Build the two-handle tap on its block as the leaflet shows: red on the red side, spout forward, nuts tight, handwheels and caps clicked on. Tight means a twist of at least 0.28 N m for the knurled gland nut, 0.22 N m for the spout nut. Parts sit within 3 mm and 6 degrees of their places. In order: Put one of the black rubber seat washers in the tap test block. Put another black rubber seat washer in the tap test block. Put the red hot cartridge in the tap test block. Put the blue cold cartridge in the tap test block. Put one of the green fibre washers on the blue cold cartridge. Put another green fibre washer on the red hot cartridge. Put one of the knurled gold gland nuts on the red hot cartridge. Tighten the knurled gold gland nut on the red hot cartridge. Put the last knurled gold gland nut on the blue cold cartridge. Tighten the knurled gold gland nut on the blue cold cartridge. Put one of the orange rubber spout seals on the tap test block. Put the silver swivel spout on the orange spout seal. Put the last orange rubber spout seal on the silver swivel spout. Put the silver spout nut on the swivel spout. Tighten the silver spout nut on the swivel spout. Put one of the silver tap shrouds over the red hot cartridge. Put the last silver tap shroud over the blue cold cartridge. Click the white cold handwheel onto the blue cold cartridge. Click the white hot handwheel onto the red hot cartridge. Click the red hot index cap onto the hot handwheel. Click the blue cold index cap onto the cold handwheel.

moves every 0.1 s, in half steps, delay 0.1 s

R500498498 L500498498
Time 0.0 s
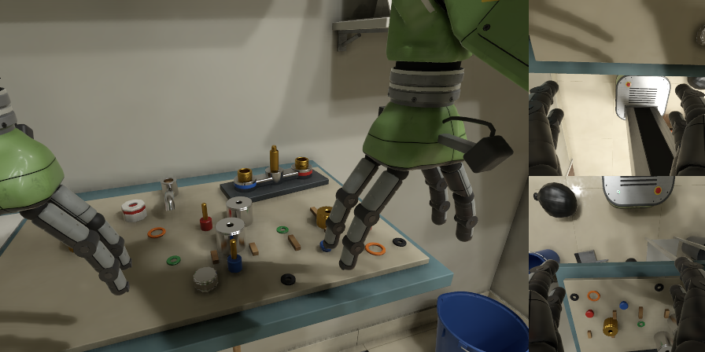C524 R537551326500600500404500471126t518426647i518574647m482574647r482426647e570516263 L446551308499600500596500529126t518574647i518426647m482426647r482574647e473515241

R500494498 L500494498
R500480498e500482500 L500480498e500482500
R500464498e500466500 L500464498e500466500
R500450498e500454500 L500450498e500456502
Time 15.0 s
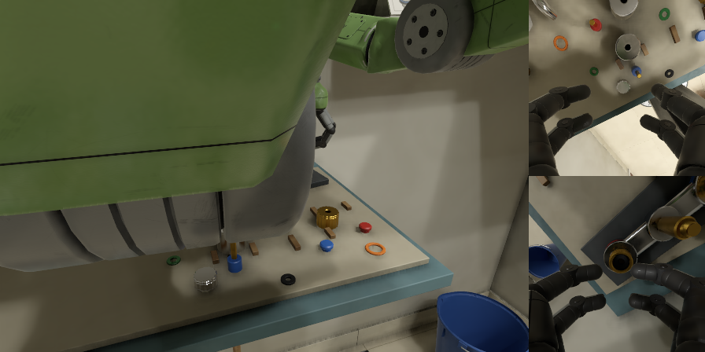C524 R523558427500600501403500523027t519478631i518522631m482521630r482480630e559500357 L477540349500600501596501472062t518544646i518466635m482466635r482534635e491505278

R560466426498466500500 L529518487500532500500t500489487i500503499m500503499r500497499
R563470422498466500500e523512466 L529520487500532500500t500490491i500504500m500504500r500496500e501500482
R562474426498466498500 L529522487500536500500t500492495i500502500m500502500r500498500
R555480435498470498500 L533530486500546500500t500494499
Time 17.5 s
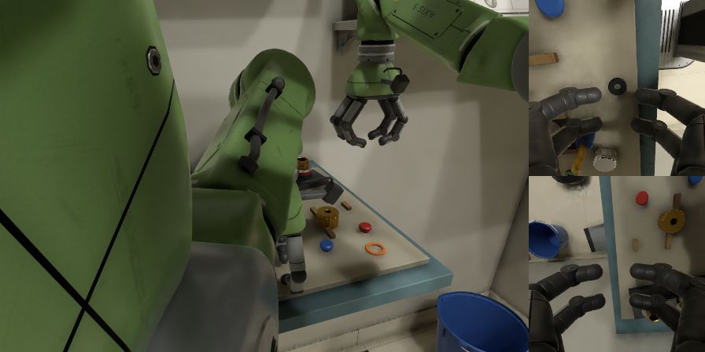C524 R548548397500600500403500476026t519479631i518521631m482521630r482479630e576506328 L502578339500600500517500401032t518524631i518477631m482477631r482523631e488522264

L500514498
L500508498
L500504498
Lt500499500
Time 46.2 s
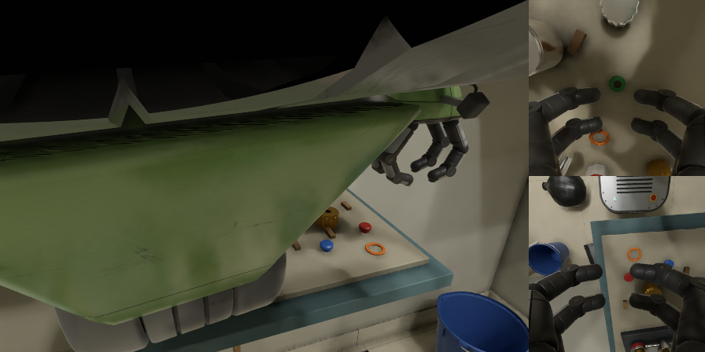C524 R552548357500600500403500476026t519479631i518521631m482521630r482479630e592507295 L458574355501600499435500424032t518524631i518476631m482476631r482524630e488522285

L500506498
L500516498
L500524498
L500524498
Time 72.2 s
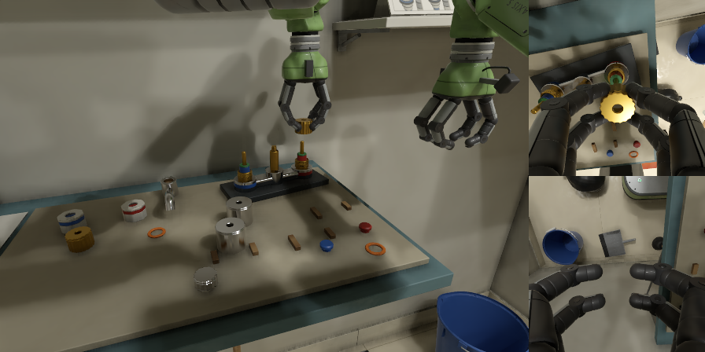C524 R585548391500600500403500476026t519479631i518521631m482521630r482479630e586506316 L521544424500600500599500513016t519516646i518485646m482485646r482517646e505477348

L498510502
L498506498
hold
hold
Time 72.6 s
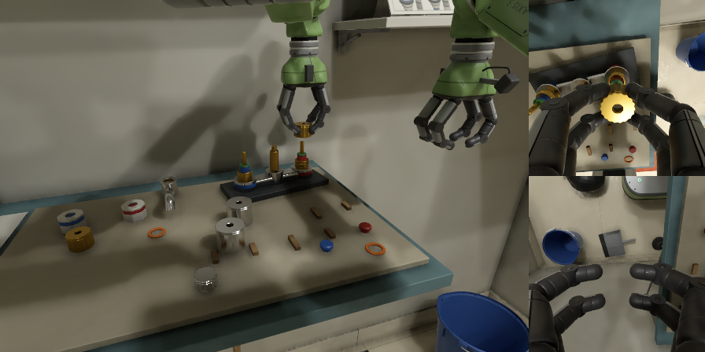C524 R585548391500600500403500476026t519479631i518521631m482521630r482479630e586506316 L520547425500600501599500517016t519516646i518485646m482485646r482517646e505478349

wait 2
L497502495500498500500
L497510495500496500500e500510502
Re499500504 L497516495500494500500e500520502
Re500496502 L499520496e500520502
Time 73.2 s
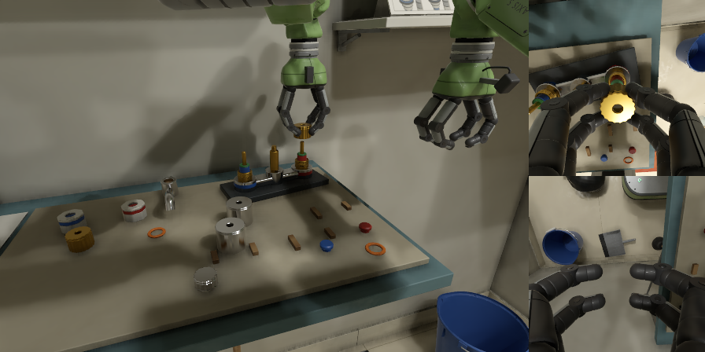C524 R585548391500600500403500476026t519479631i518521631m482521630r482479630e586506317 L520548425500600501598500518016t519516646i518485646m482485646r482517646e505479349

L498524498500496500500
L500530498500494500500
L500536498500494500500
L501538496500496500500i501522490m501521490r501477489
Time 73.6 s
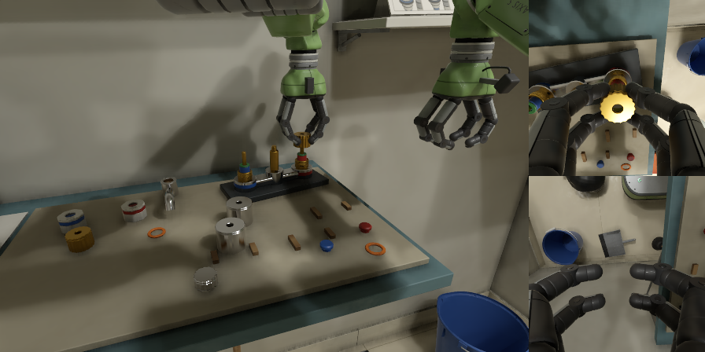C524 R585548391500600500403500476026t519479631i518521631m482521630r482479630e586505316 L520553425499600500598501522016t519516646i518485646m482485646r482517646e505482350

L499530496502496500500
L498520498502496498500
L499514496
L499508496500498500500
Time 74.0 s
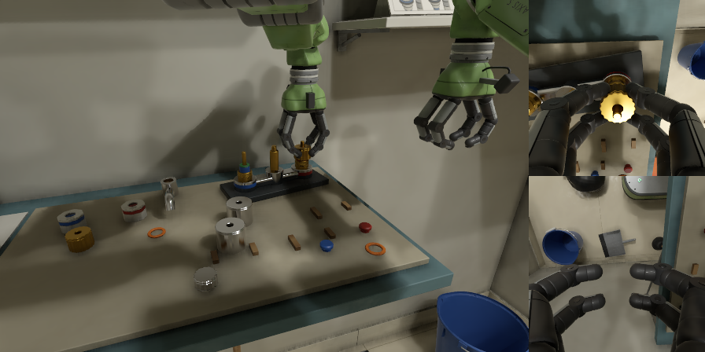C524 R585548391500600500403500476026t519479631i518521631m482521630r482479630e586505316 L521560425500600500597500525016t519516646i518485646m482485646r482517646e505484350

Lm501522490r501477490
L501500496i501523489m501522489r501477489
hold
hold
L499500496500522500500
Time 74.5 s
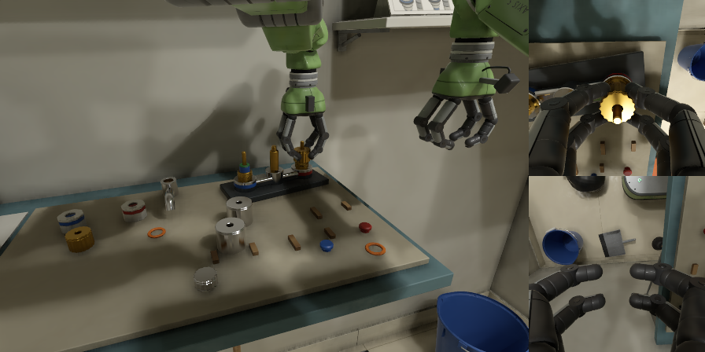C524 R585548391500600500403500476026t519479631i518521631m482521630r482479630e586505316 L520562425499600500597501525015t519516646i518485646m482485645r482516646e505484350

L499500496500548500500i501524489m501523489r501476489
L499502496500578500500
L499502496500602500500
L499500496500612500500
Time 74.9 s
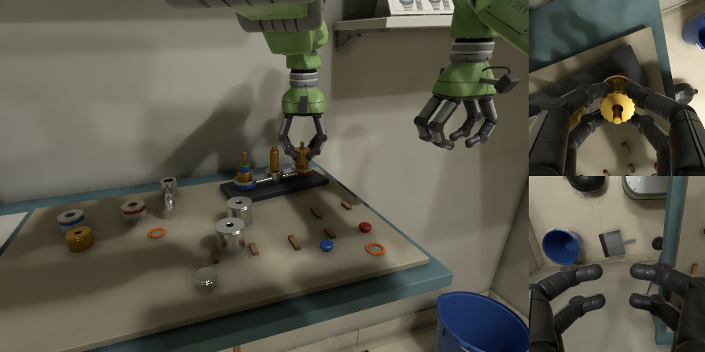C524 R585548391500600500403500476026t519479631i518521631m482521630r482479630e586505316 L520562425499600501599501483015t519516645i518485646m482485645r482516646e505486350

L499500496500614500500
L499500496500614500500
L499500496498614500500
L499500496498616500500
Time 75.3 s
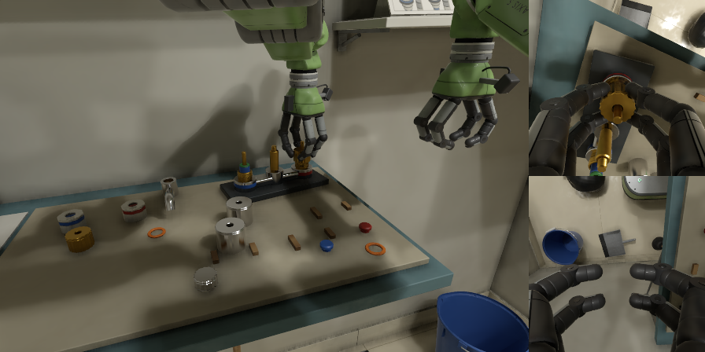C524 R585548391500600500403500476026t519479631i518521631m482521630r482479630e586505316 L520562425500600501553501415015t519516645i518485646m482485645r482516646e505489349

L499500496500614500500
L497500495500614500500
L497500495500614500500
L497502495500614500500
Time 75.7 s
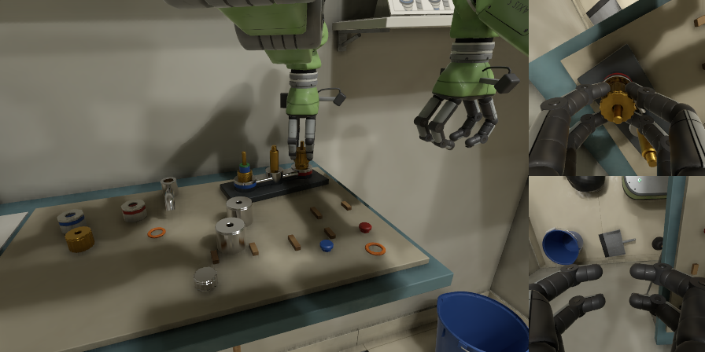C524 R585548391500600500403500476026t519479631i518521631m482521630r482479630e586505316 L520562425501600500472500404015t519516645i518485646m482485645r482516646e505491349

L497502495500616500500
L497502495500614500500i501524488m501523489r501476488
L497500495500614500500i501524488m501523489r501476488
L497502495500614502500i501524489m501523490r501476489
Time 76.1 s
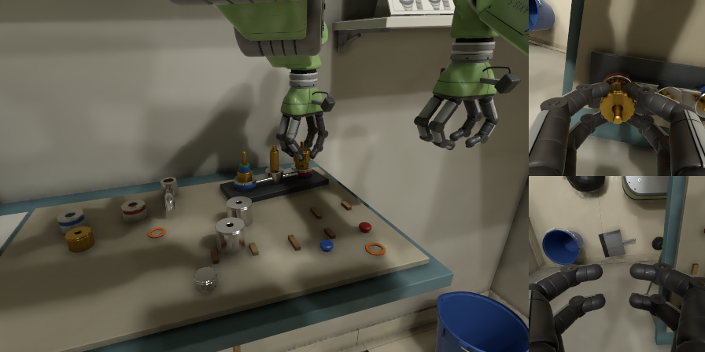C524 R585548391500600500403500476026t519479631i518521631m482521630r482479630e586505316 L520562425501600500410501457015t519516645i518485646m482485645r482516645e505492349

L497502495500614502500i501524489m501523489r501476489
L496500497500614500500i501524489m501523490r501476489
L494500499500616500500i501524489m501523490r501476489
L494500499500614500500i501524489m501523490r501476489
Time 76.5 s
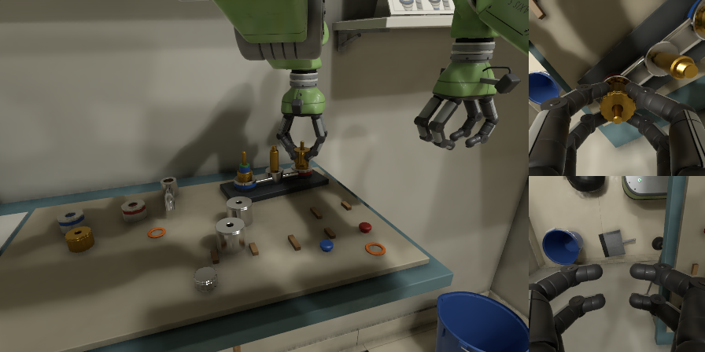C524 R585548391500600500403500476026t519479631i518521631m482521630r482479630e586505316 L520562425500600499408501539015t519516645i518485646m482485645r482516645e505493349

L494500499500614500500i501524488m501523489r501476489
L496500499502614500500i501524488m501523489r501476489
L496500499502614500500i501524488m501523489r501476489
L496500499500614500500i501524489m501523489r501476489
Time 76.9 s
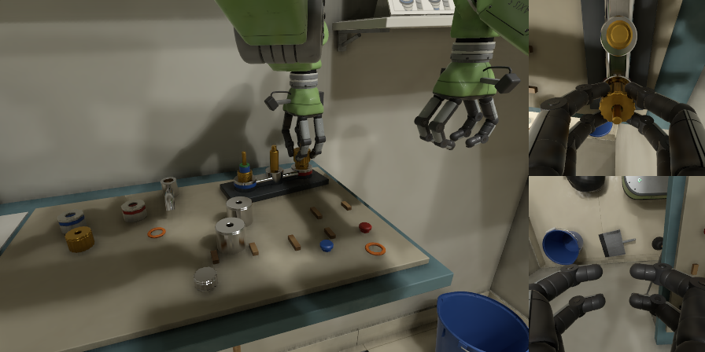C524 R585548391500600500403500476026t519479631i518521631m482521630r482479630e586505317 L520562425500600499468500595015t519516645i518485646m482485645r482516645e505494349

L498500500500612500500i501524489m502523489r502476489
L498500498502596500500i502524489m502523489r502476489
L498500500502574500500i502524489m502523489r502476489
L498500500500542500500i502524489m502523489r502476489
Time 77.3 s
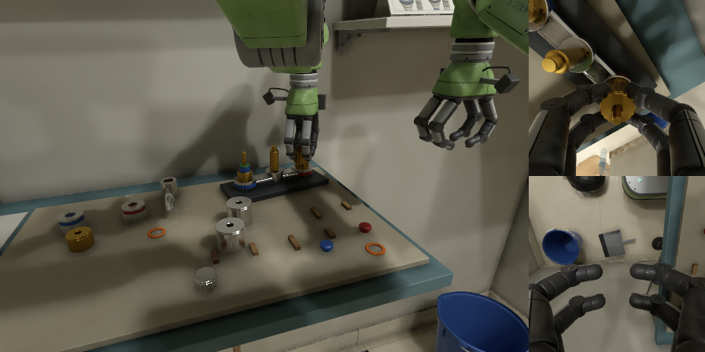C524 R585548391500600500403500476026t519479631i518521631m482521630r482479630e586505317 L520562425499600500541500591015t519516645i518485646m482485645r482516645e505495349

Li502524488m502523489r502476489
Li502524488m502523489r502476489
Li502524489m502523489r502476489
Lt499490496i501519492m501518492r501481492
L498500500500496500500t500497499i500507498m500506498r500493498
L498500500500492500500t500501500i500499500m500499500r500501500
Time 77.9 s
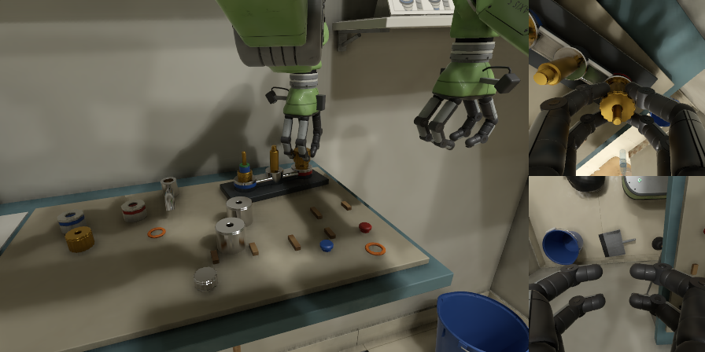C524 R585548391500600500403500476026t519479631i518521631m482521630r482479630e586505317 L520562425499600500552501585015t519516645i518485646m482485645r482516645e505495349

L498502500500488500500t500501500i500499500r500501500
L498502498500480498500t500502500i500499500m500499500r500502500
L498500498502460498500t500502500i500499500m500499500r500502500
L498500498502436500500t500506500i500494500m500494500r500506500
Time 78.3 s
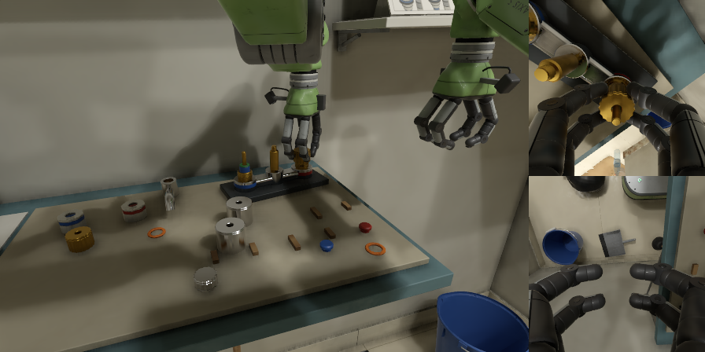C524 R585548391500600500403500476026t519479631i518521631m482521630r482479630e586505317 L520562425499600499545501589020t520518646i518482646m482482646r482518646e505495350

L498498498500412500500t499508500i500491500m500492500r500508500
L498496498500394500500t499505500i500490500m500491500r500508500
L499496496500386500500t499502501i500496501m500496501r500503501
L499498496500384500500t500501501
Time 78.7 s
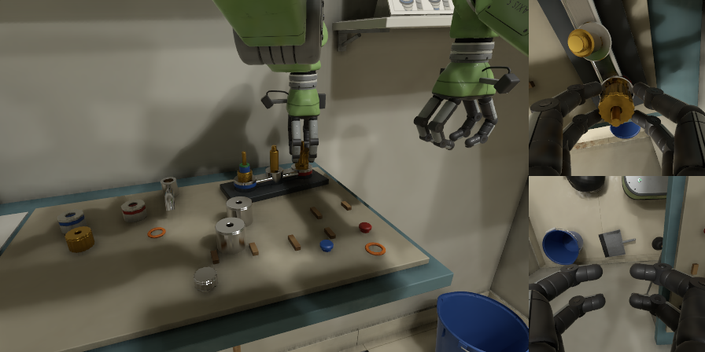C524 R585548391500600500403500476026t519479631i518521631m482521630r482479630e586505316 L520562426499600499486501599036t519526646i518474646m482474646r482526646e505494349

L497498495500382500500i500501500m500501500
L496498497500382500500
L496496497500384500500
L498496498500384500500
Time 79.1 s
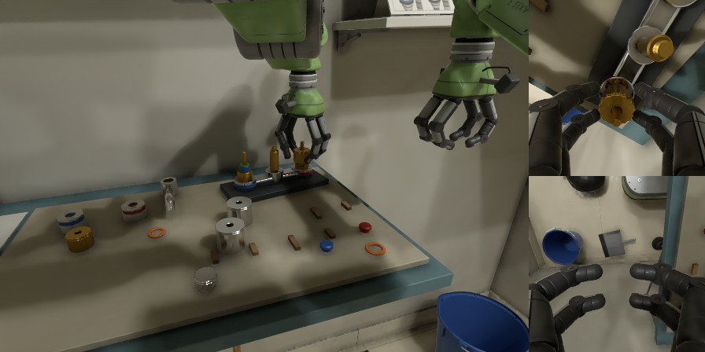C524 R585548391500600500403500476026t519479631i518521631m482521630r482479630e586505316 L520562425500600499416501554037t519526647i518473647m482473647r482527647e505493349

L499498496500384500500
L499498496500384500500
L498498498500384500500
L500498498500384500500
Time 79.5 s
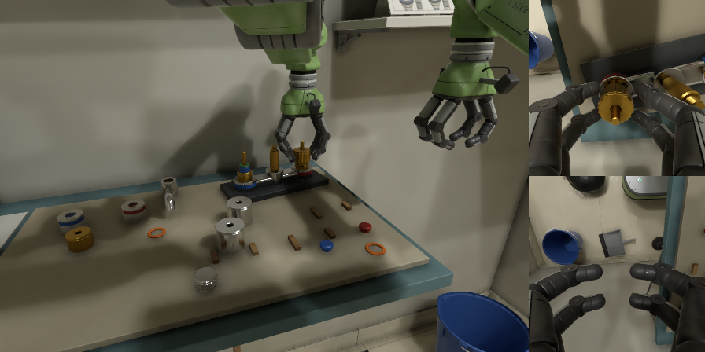C524 R585548391500600500403500476026t519479631i518521631m482521630r482479630e586505316 L519562425500600499404500471037t519526647i518473646m482474646r482527647e505490350

L498498498500384500500
L498498498500384500500
L498496498500384500500
L499496496502384500500
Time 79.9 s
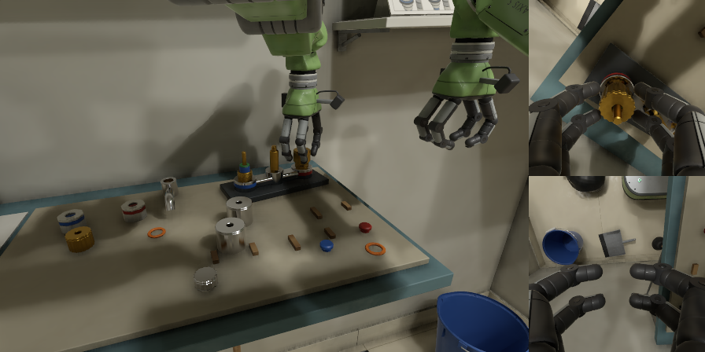C524 R585548391500600500403500476026t519479631i518521631m482521630r482479630e586505316 L520562425501600500459500409037t519526647i518473646m482474646r482527647e505486351

L499496496502384500500
L499498496500384500500
L498496498500384500500
L498498498500384500500
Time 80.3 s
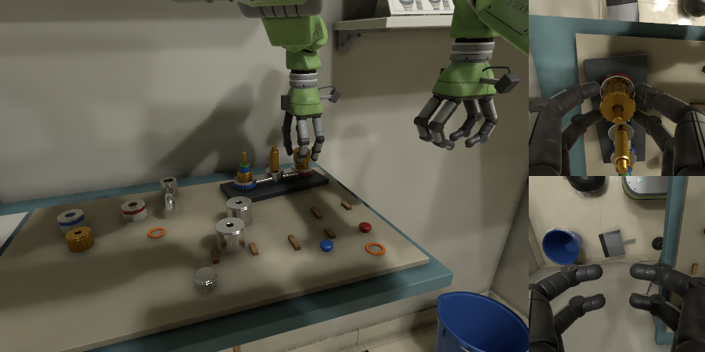C524 R585548391500600500403500476026t519479631i518521631m482521630r482479630e586505316 L520562425500600500542500409037t519526647i518473646m482474646r482527647e505481351

L499498496500384500500
L497496495500382500500
L499498494502384500500
L499498496502388500500
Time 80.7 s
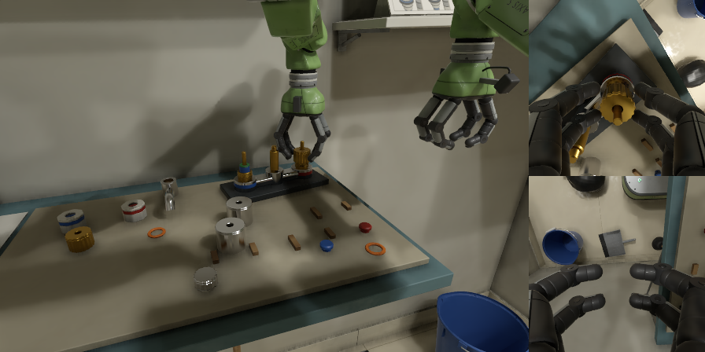C524 R585548391500600500403500476026t519479631i518521631m482521630r482479630e586505316 L520562425500600500596500473037t519526647i518473646m482474646r482527647e506478352

L499498496500402500500
L498496498500424500500
L499498496500458500500
L499500496500486500500
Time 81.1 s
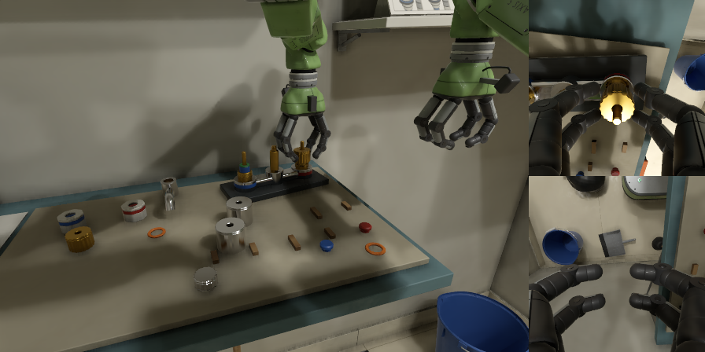C524 R585548391500600500403500476026t519479631i518521631m482521630r482479630e586505316 L520562425499600500590500543037t519526647i518473646m482474646r482527647e506478352

hold
hold
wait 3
L497496495
hold
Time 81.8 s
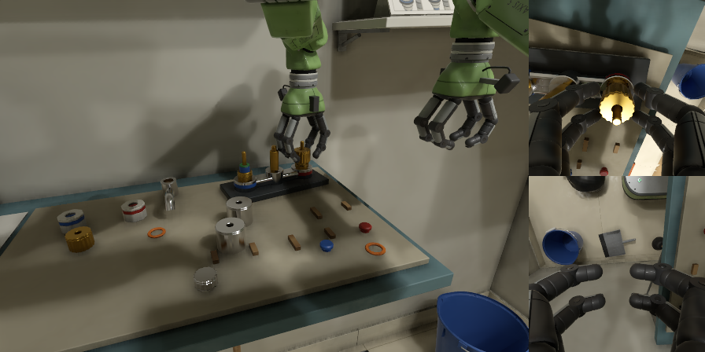C524 R585548391500600500403500476026t519479631i518521631m482521630r482479630e586505316 L520562425499600500588501548037t519526647i518473646m482474646r482527647e506478352

L499498496
hold
hold
L499498496500502500500t500494500i500505500m500505500r500494500e498510498
L499498496500506500500t500489500i500511500m500510500r500489500e498516498
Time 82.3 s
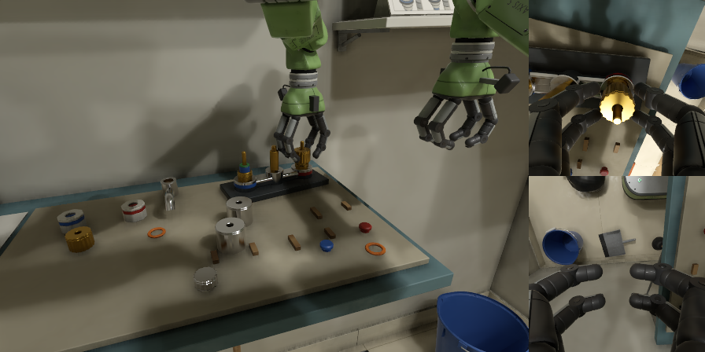C524 R585548391500600500403500476026t519479631i518521631m482521630r482479630e586505316 L520562425499600500588501548037t519526647i518473646m482474646r482527647e506478352

L499498496500508500500t500495499i500506499m500506499r500493498
L498496498500510500500t500499500i500501500m500501500r500498500
L496498497500518500500i500500501m500504500r500499500
L496498497500526500500t500493498i500509498m500508498r500491498
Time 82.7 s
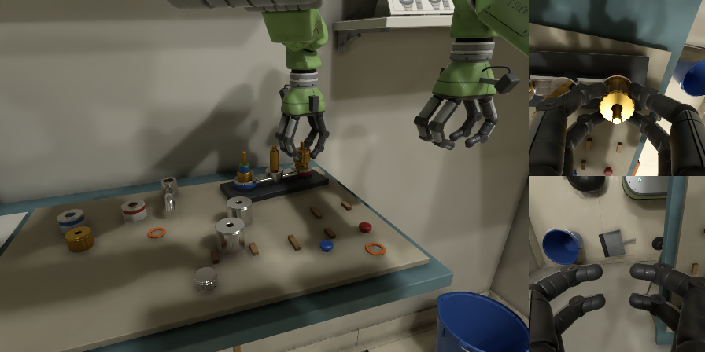C524 R585548391500600500403500476026t519479631i518521631m482521630r482479630e586506316 L520562425499600500590501543024t519520646i518480646m482480646r482519646e506480351

L497500495500544500500t500487495i500517493m500516494r500482493
L497498495500564498500i500515494
L496498497500588498500t499488495i500516493m500516493r500481492
L496498497500604500500i500517493m500516493r500480492
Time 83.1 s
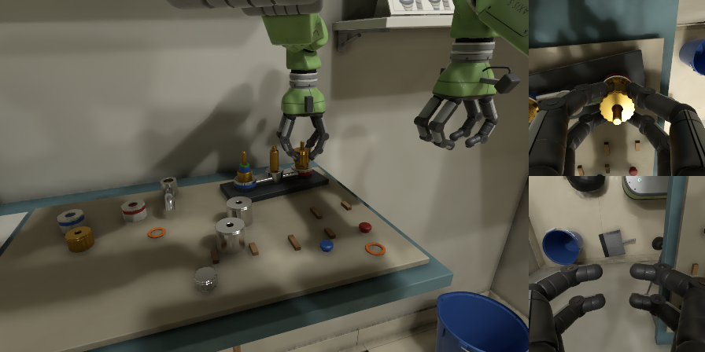C524 R585548391500600500403500476026t519479631i518521631m482521630r482479630e586506316 L520562425500600500599500513018t519517646i518483646m482484645r482518646e505482351

L498496498502612500500t499487495i500519492m500519492r500478490
L498496498502614500500t499485494i500521491m500521491r500475489
L498498498500614500500t499484493i500523490m500522490r500474488
L498498498500614500500
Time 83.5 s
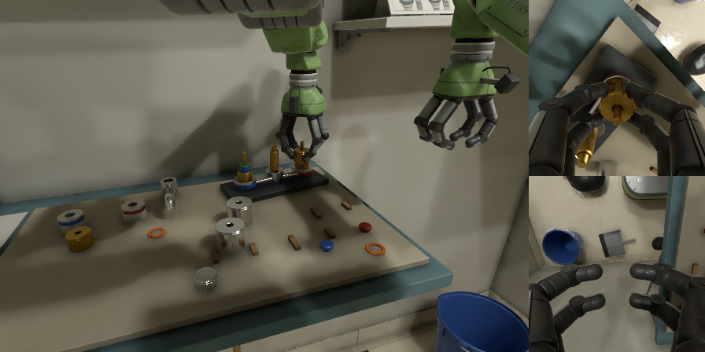C524 R585548391500600500403500476026t519479631i518521631m482521630r482479630e586506316 L520562425500600501578501438017t519516645i518484645m482484645r482517646e505485350

L498498498500614500500
L496498497500614500500
L497498495500614500500
L497498495500612500500
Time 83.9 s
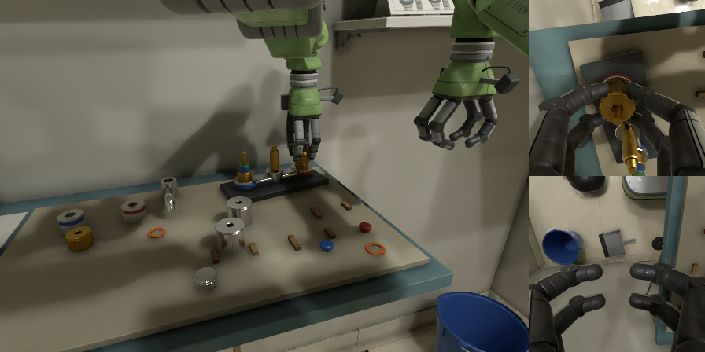C524 R585548391500600500403500476026t519479631i518521631m482521630r482479630e586506317 L520562425500600500506500400016t519516645i518484645m482484645r482517646e505488350

L497498495500614500500
L497498495500614500500
L497500495500614500500
L499500496500614500500
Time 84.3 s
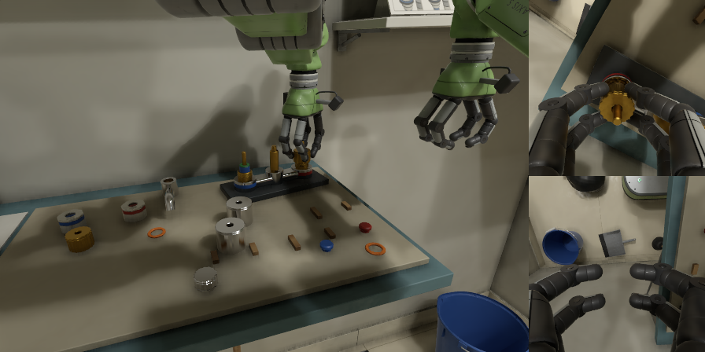C524 R585548391500600500403500476026t519479631i518521631m482521630r482479630e586506316 L520562425501600500430500429016t519516645i518483645m482484645r482517646e505491349

L499500496500614500500
L499500496500612500500
L497500495500612500500
L497500495500614500500
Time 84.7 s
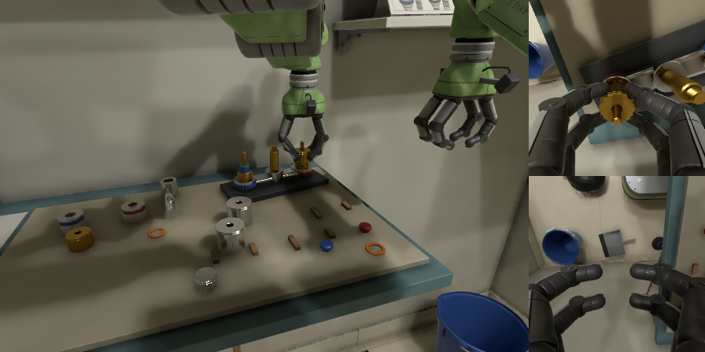C524 R585548391500600500403500476026t519479631i518521631m482521630r482479630e586506316 L520562425500600500400500504016t519515645i518483645m482484645r482517646e505493349

L497500495500614500500
L497500495500614500500
L496500497500614500500
L496500497500614500500
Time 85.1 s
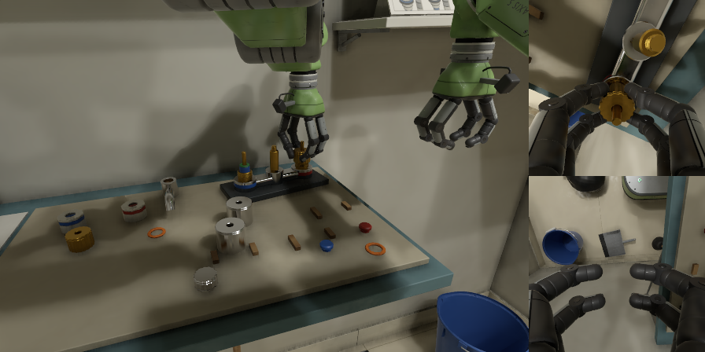C524 R585548391500600500403500476026t519479631i518521631m482521630r482479630e586506317 L520562425500600499436501577016t519515645i518484645m482484645r482517646e505494349

L496500497500614500500
L498500498502610500500
L499500496502594500500
L499500496500574500500
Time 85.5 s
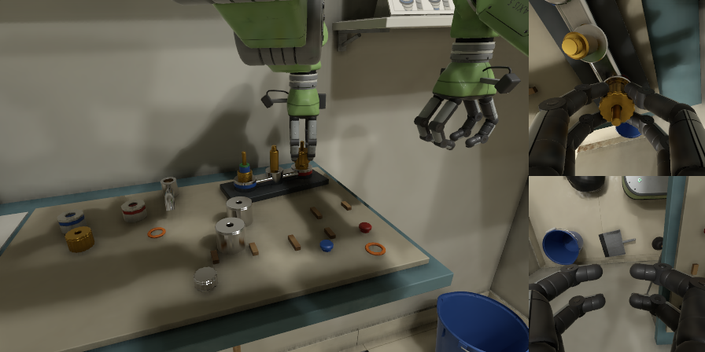C524 R585548391500600500403500476026t519479631i518521631m482521630r482479630e586506317 L520562426499600499514501599016t519515645i518483645m482484645r482517646e505495349

L499500496500542500500
hold
hold
L499500496500498500500t499489496i500518493m500517493r500481492
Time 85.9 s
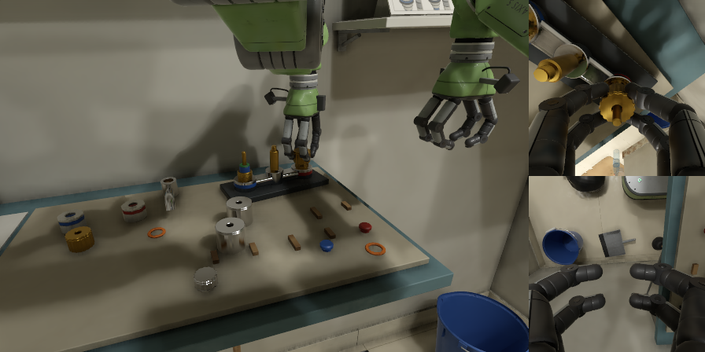C524 R585548391500600500403500476026t519479631i518521631m482521630r482479630e586506317 L520562425499600500547500588016t519515645i518484645m482484645r482517646e505496349

L499500496500494500500t500496499i500506498m500506498r500493498
L499500496500488500500t500501500i500499500m500499500r500501500
L499500496500480500500i500499500m500499500r500501500
L498500498500462500500t500501500i500498500m500499500r500501500
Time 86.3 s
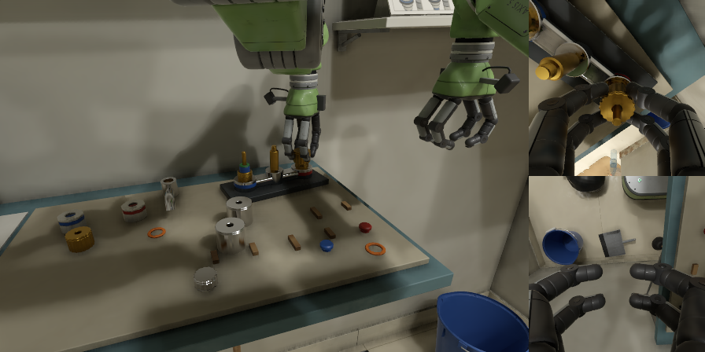C524 R585548391500600500403500476026t519479631i518521631m482521630r482479630e586506316 L520562425499600500543500590018t519517646i518483646m482483645r482518646e505496349

L496500497500440500500t500501500i500498500m500498500r500502500
L496498497500414500500t500505500i500494500m500495500r500506500
L497498495500394500500t499508500i500493500m500492500r500508500
L499496496500386500500m500493501r500507500
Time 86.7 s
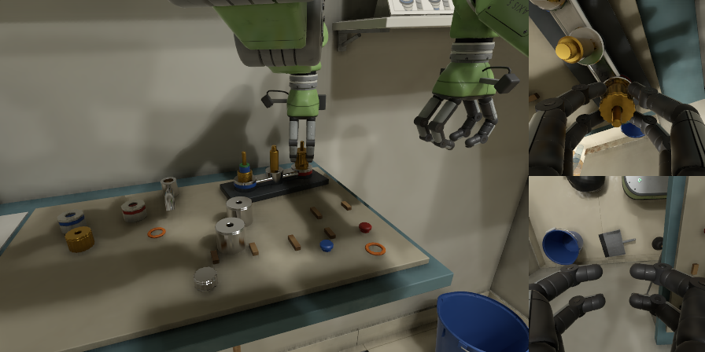C524 R585548391500600500403500476026t519479631i518521631m482521630r482479630e586506317 L520563425499600499502501600025t519520646i518479646m482479646r482521646e505495349

L499496496502386500500i500497501m500496501r500503501
L498496498502386500500m500499501
L498498498500384500500r500499500
L498496500500384500500t500500501
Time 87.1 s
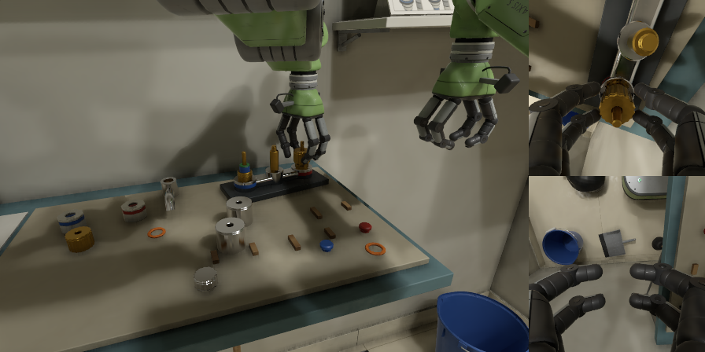C524 R585548391500600500403500476026t519479631i518521631m482521630r482479630e586506316 L519563425500600499427500568037t518527646i518474647m482473647r482527647e505493349

L498498498500384500500e499490504
L498498498500386500500
L499498496500386500500
L498496498500384500500
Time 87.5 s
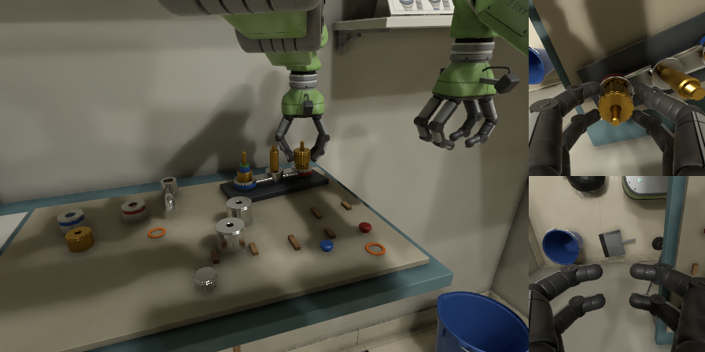C524 R585548391500600500403500476026t519479631i518521631m482521630r482479630e586506317 L519562425500600499401500490037t518527647i518474647m482473647r482526647e505491350

L499498496500384500500
L499496496502386500500
L499498494502386500500e498494498
L499498496500384500500
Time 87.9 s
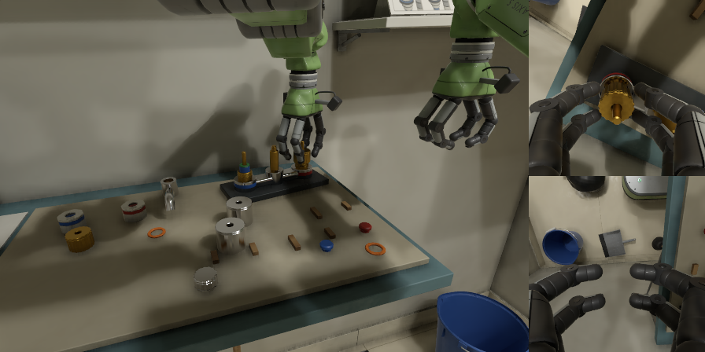C524 R585548391500600500403500476026t519479631i518521631m482521630r482479630e586506317 L520562425500600500442500418037t518527647i518474647m482473647r482526647e505487350

L499498496500384500500
L498498498500386500500
L498498498502386500500
L498496498502384500500
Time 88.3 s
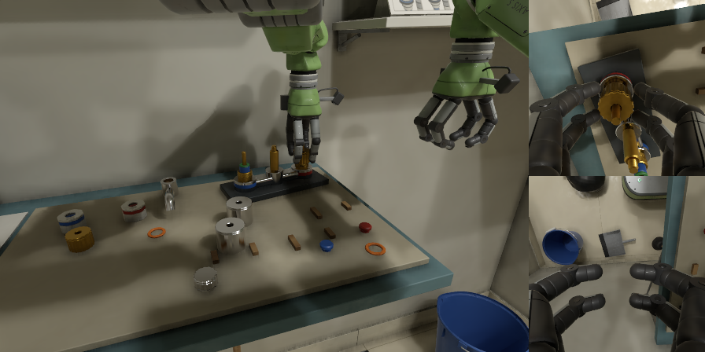C524 R585548391500600500403500476026t519479631i518521631m482521630r482479630e586506317 L520562425500600500523500403037t518527647i518474647m482473647r482526647e505484351

L499496496500384500500
L499496494500386500500
L499498494502386500500
L501500496502384500500
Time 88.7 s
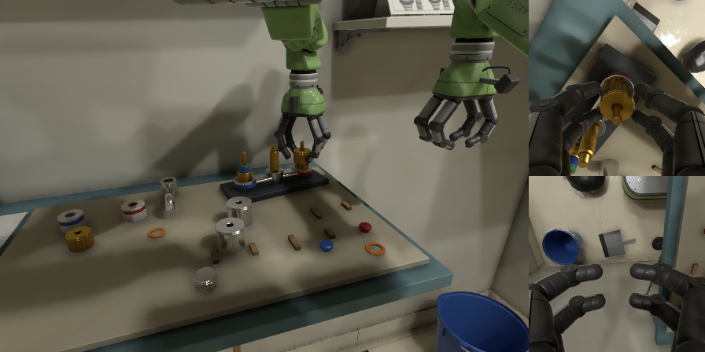C524 R585548391500600500403500476026t519479631i518521631m482521630r482479630e586506317 L520562425500600500588500453037t518527647i518474647m482473647r482526647e506479352

L498498498500388500500
L498496500500404500500
L497500495500426500500
L499498496500458500500
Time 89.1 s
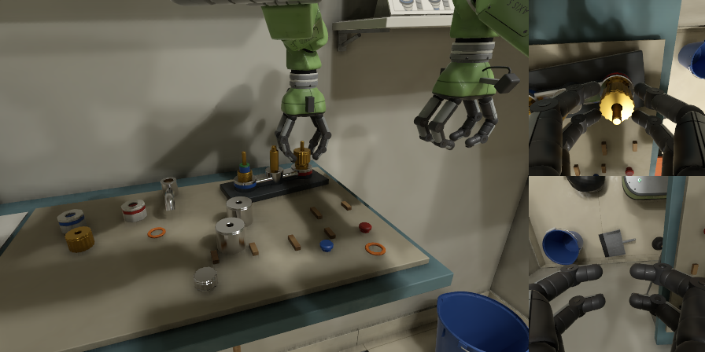C524 R585548391500600500403500476026t519479631i518521631m482521630r482479630e586506317 L520562425499600500595501531037t518527647i518474647m482473647r482526647e506479352

Le496556487
Le496558487
hold
Lt500496500i500503500m500503500r500497500
L496498497502502500500t500494500i500505500m500509500r500492500
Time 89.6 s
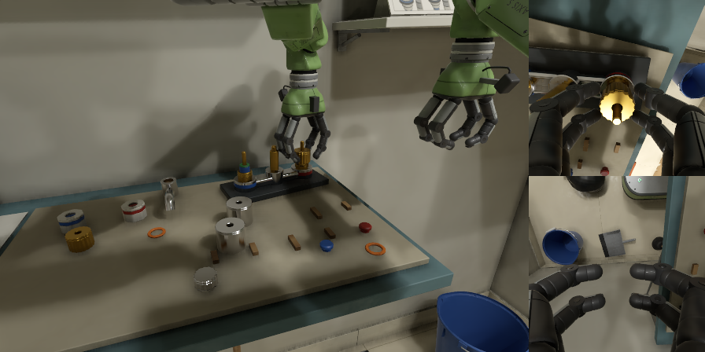C524 R585548391500600500403500476026t519479631i518521631m482521630r482479630e586506317 L520562425499600500588501548037t518527647i518474647m482473647r482526647e506479352

L497500495502506500500t500494500i500505500m500505500r500493500
L499500496500508500500t500494500i500505500m500505500r500495500
L499498496500512500500t500497500i500505500m500505500r500495500
L497498495500518500500t500498499i500501499m500501499r500499499
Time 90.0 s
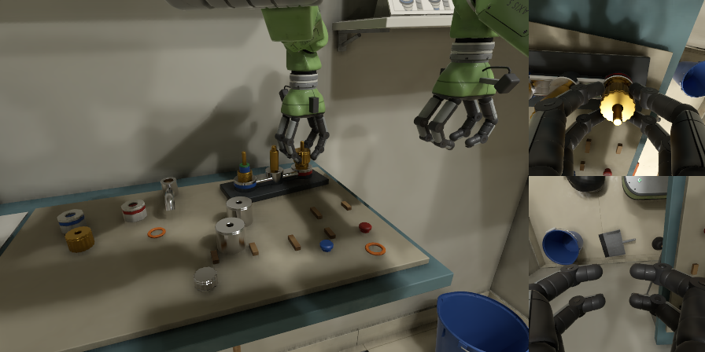C524 R585548391500600500403500476026t519479631i518521631m482521630r482479630e586506317 L520562425499600500590501545025t518520647i518479647m482480647r482520647e506479351

L497498495500526500500t500493497i500509497m500509497r500491497
L499498496500544500500t500487495i500517493m500516494r500483493
L499498496500564500500t500482492i500523490m500522490r500476489
L499496496500586498500i500523490m500522490r500476489
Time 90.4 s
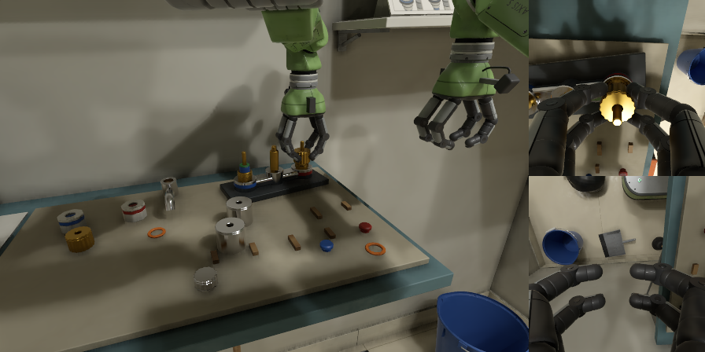C524 R585548391500600500403500476026t519479631i518521631m482521630r482479630e586506316 L520562425499600500597501525019t519517646i518483646m482484646r482517646e506480351

L499496496500604498500t499484493
L499496496500612500500
L499496496500614500500
L499498496500614500500
